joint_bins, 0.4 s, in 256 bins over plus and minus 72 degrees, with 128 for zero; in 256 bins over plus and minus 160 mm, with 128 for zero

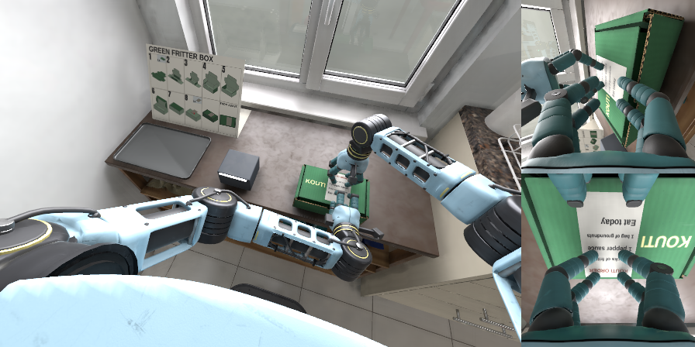R joints 67 22 -83 64 70 -79 -47, 557 -127 823, 2 0 -100, -1 100 0, 26, tips 19 -21 131, 19 21 131, -19 21 132, -19 -20 131. L joints 43 -8 -97 76 -18 -87 99, 461 -129 839, 88 0 -47, -47 -1 -88, 24, tips 19 20 131, 19 -20 131, -19 -20 131, -19 20 131. Torso joints 720. Base. Head 17 56. Camera 121 20 1408, 53 16 -83, 29 -96 0

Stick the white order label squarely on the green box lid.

127 126 128 124 129 127 126 58 128 128 128 128 128 128 128 128 128 128 128 128 127 128 127 129 127 125 129 55 128 128 128 128 128 128 128 128 128 128 128 128 128 128 128 128 128 128
